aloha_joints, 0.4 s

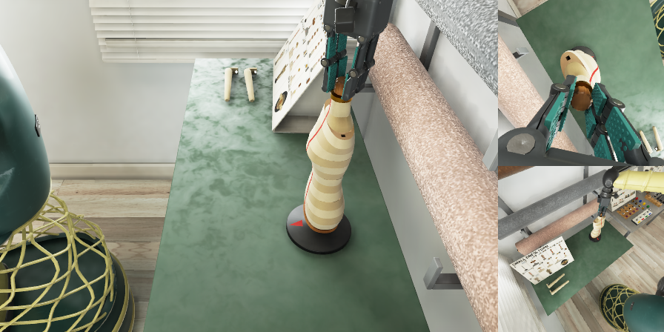R joints 160 34 16 86 143 82 164, 731 -439 363, 1 1 -100, -45 89 0, 25. Torso joints 405. Base. Camera 373 -929 698, 28 70 -66, 93 -36 1
[2.790, 0.594, 0.271, 1.496, 2.499, 1.430, 2.858, 0.22, 0.405, 0.000, 0.000, 0.000]

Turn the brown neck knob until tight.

[2.790, 0.595, 0.271, 1.496, 2.500, 1.430, 2.858, 0.35, 0.405, 0.000, 0.000, 0.000]
